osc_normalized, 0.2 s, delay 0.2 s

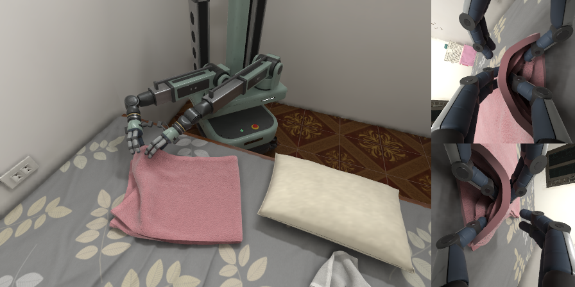R 386 -671 75, 91 -11 -40, 37 -25 90, 54, tips 0 -36 145, 12 35 146, -12 35 147. L 415 -628 79, 32 -89 -32, -45 15 -88, 3, tips 0 14 147, 12 -6 147, -12 -7 147. Camera 1068 -612 775, -63 28 -73, 39 92 1

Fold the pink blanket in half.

[0.010, -0.016, 0.040, -0.045, -0.014, 0.021, 0.14, 0.000, 0.000, 0.000, 0.000, 0.000, 0.000, 0.000, 0.000, 0.000, 0.000, 0.000, 0.000, 0.000, 0.000, 0.000, 1.00, 0.000, 0.000, 0.000, 0.000, 0.000, 0.000, 0.000, 0.000, 0.000]
